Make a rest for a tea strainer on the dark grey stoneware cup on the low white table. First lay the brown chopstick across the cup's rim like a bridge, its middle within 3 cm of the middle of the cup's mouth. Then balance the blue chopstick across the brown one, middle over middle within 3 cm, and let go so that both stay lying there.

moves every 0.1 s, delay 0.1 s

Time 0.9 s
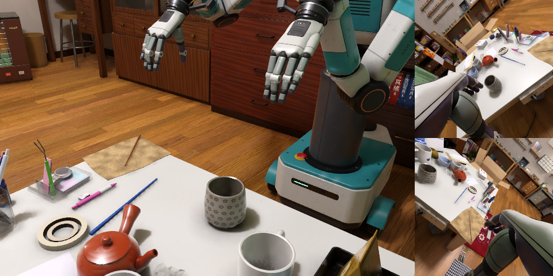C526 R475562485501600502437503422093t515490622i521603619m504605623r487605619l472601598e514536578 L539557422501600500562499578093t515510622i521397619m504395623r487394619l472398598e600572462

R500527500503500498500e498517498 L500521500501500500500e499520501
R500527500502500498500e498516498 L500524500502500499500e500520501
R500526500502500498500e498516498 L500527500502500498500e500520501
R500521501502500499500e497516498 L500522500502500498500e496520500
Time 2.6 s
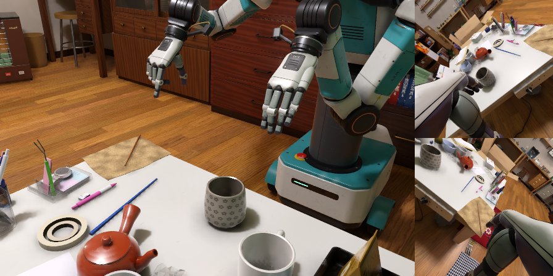C526 R475579486506599508438510422068t515490622i516603619m506542597r490540598l477545593e512548577 L539572422504600504562495578093t515510622i521397619m504395623r487394619l472398598e598587463

Rm500496493
Rt500501500i500499500r500499495l502498493
R499501499500501500500t500504500i500496501m500498496 L500499496500501500500
R498502497500503500500t500508500i499494502 L500499490499502501500e501502488
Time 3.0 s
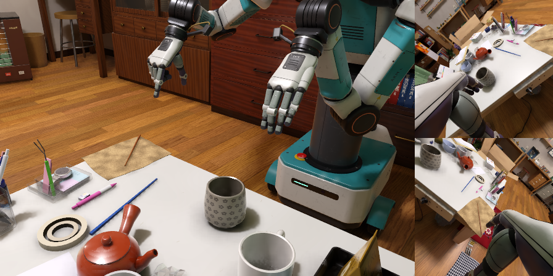C526 R475579485506599508437510423064t515491622i516603619m506537588r491532579l481533573e512548577 L539572422504600504562495578093t515510622i521397619m504395623r487394619l472398598e598587463

R497503495500504501500t500510500i499492502 L501498486498503501500e503504481
R495503494499505501500t500510499i499491502 L501497483498504501500e503503478
R494505493499507501500t500510495i500493501 L500496481498505502500e504503474
R494506492500508501500t500511488i500492495 L500496479497505502500e506503469
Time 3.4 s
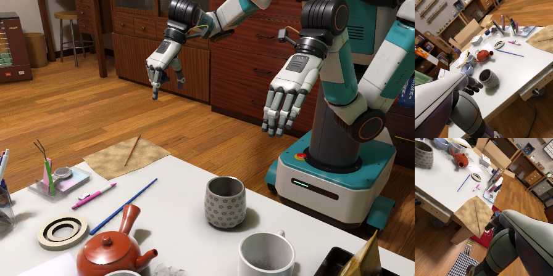C526 R473580483506600507432509427047t515502622i515593621m506536587r491532578l481532571e510549575 L539571415502600501567498575093t515510622i521397619m504395623r487394619l472398598e599588455

R494506491500508501500t500510487i500491489 L501496477497505502500e508502467
R493506490499508501500t501510489i501490485 L502495476497506502500e510501465
R492507489499509501500t501509493i501490488 L503494474497507502500e513499461
R492508489500510501500t502510496i502490494 L504493472497507503500e517497458
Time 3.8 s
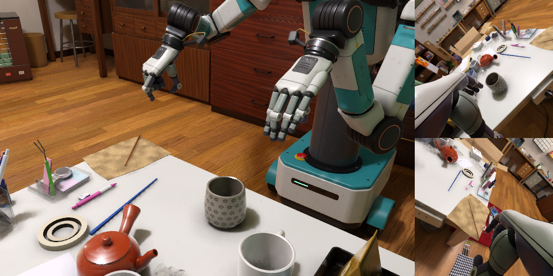C526 R470583479505600506423508437027t516516607i515581609m506536587r491532578l481532571e506551571 L539569404499600496573503568093t515510622i521397619m504395623r487394619l472398598e602588441

R492507488500511501500t501510497i501490498 L505492471497507503500e522494456
R492508488499511502500t501511498i501491499 L507492471497507503500e525492456
R492509487499511502500 L509492471498507503500e528490460
R492509487499511501500t500501500i501495499 L511492471498507503500e524491472
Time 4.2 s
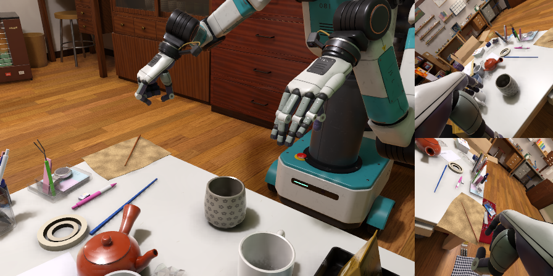C526 R466587473504600505413506450009t517528604i517569605m506536587r491532578l481532571e501554565 L542566391495600492580509559093t515510622i521397619m504395623r487394619l472398598e611586421

R491509487499512501500i501495499 L513491472498506503500e520494484
R491509487499512501500t500499501 L515492474498506503500e518496489
R491509487499511502500t500502500 L516493476498507504500
R491509488500511502500t500500499 L517493477498507504500
